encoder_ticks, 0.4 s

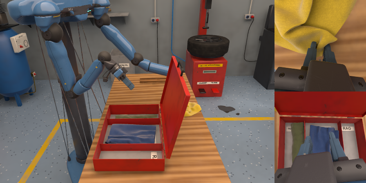R joints -22 3 138 -5 -98 -21, 487 -70 309, 65 18 -74, 54 -79 29, 42. L joints 19 35 43 0 -76 -96, 600 391 13, 4 1 -100, -97 -22 -4, 20. Torso joints 800. Base. Camera 1104 -978 834, -48 75 -45, 85 52 -4
1797,2077,3616,1995,928,1812,42,2260,2446,2536,2048,1187,958,20,800,0,0,2048

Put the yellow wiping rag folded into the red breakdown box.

1797,2079,3614,1995,928,1812,42,2260,2462,2504,2050,1211,957,8,800,0,0,2048
